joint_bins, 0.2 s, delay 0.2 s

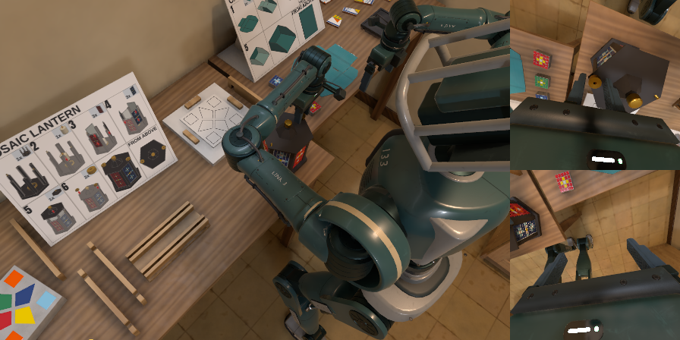R joints 101 74 -89 127 -80 97 -126, 343 -292 233, 0 0 -100, 0 -100 0, 110. L joints 81 0 -82 83 80 -96 -89, 422 -82 152, 0 0 -100, -17 98 0, 33. Torso joints 383. Base. Camera 18 544 1039, 34 -38 -86, -67 -74 6

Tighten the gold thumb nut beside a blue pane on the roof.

128 128 128 128 128 128 128 255 128 128 128 128 128 128 128 62 128 128 128 128
